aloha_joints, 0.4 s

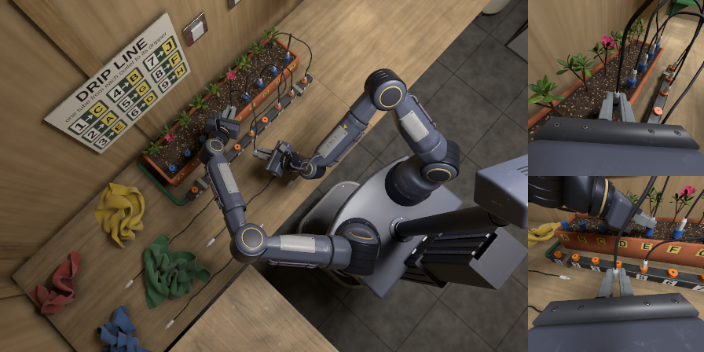R joints -23 60 31 102 -129 58 117, 523 163 116, 83 27 -50, 31 -95 0, 11. L joints 32 64 53 66 -13 39 -69, 697 119 126, 43 -75 -50, -87 -50 0, 11. Torso joints 505. Base. Camera 275 393 1307, 14 -15 -98, -72 -69 0
[0.566, 1.113, 0.930, 1.158, -0.236, 0.680, -1.202, 0.10, -0.408, 1.053, 0.534, 1.779, -2.250, 1.016, 2.044, 0.10, 0.505, 0.000, 0.000, 0.000]

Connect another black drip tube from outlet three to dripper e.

[0.564, 1.110, 0.929, 1.160, -0.235, 0.679, -1.199, 0.23, -0.408, 1.053, 0.534, 1.780, -2.251, 1.017, 2.046, 0.00, 0.505, 0.000, 0.000, 0.000]
